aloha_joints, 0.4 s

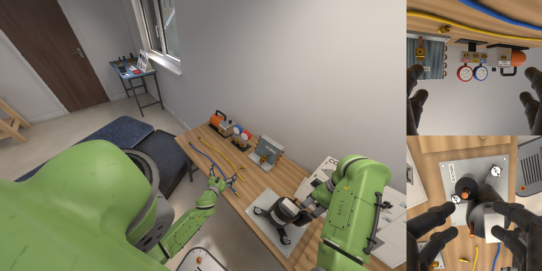R joints -4 -11 90 37 111 158 -45, 509 -165 249, 0 0 -100, -94 33 0, 45, tips 18 -30 146, 18 30 146, -18 30 147, -18 -30 146. L joints -8 -35 16 106 -40 -27 -32, 503 216 123, 94 17 -31, -18 98 -1, 126, tips 18 71 147, 18 -71 147, -18 -71 147, -18 71 146. Torso joints 779. Base. Camera 97 52 824, 57 44 -69, 61 -79 0
[-0.135, -0.606, 0.283, 1.852, -0.706, -0.477, -0.554, 1.00, 0.018, 0.071, 0.147, 0.018, -0.071, 0.147, -0.018, -0.071, 0.147, -0.018, 0.071, 0.146, -0.072, -0.187, 1.575, 0.641, 1.946, 2.756, -0.785, 0.35, 0.018, -0.030, 0.146, 0.018, 0.030, 0.146, -0.018, 0.030, 0.147, -0.018, -0.030, 0.146, 0.779, 0.000, 0.000, 0.000]

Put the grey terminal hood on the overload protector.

[-0.134, -0.608, 0.283, 1.854, -0.706, -0.475, -0.555, 0.99, 0.018, 0.071, 0.147, 0.018, -0.071, 0.147, -0.018, -0.071, 0.147, -0.018, 0.071, 0.146, 0.117, -0.106, 1.504, 0.631, 1.946, 2.753, -0.740, 0.35, 0.018, -0.031, 0.146, 0.018, 0.030, 0.146, -0.018, 0.030, 0.147, -0.018, -0.030, 0.146, 0.779, 0.000, 0.000, 0.000]
